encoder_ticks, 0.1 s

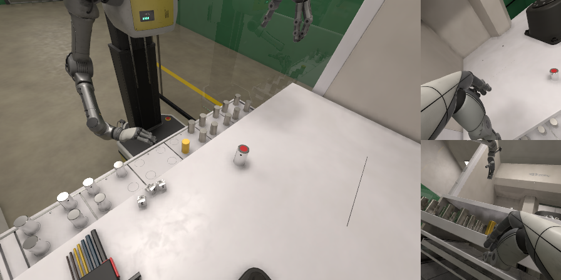R joints -26 12 9 95 127 -51 -104, 384 -247 660, 65 53 -55, 57 14 81, 8, tips 17 39 134, 24 62 136, 7 63 135, -11 63 132. L joints 105 49 -80 104 75 -79 81, 691 55 1210, 0 0 -100, -100 0 0, 104, tips 9 10 133, 25 -112 135, 6 -113 135, -11 -113 131. Torso joints 730. Camera 962 -581 1378, -40 56 -72, 73 68 12
1749,2181,2155,3125,3488,1467,866,8,17,39,134,24,62,136,7,63,135,-11,63,132,3240,2609,1135,3237,2898,1148,2964,104,9,10,133,25,-112,135,6,-113,135,-11,-113,131,730

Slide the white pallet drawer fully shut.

1775,2183,2152,3114,3476,1482,879,8,17,39,134,24,62,136,7,63,135,-11,64,131,3239,2608,1135,3235,2898,1149,2963,104,9,10,133,25,-112,135,6,-113,135,-11,-113,131,730
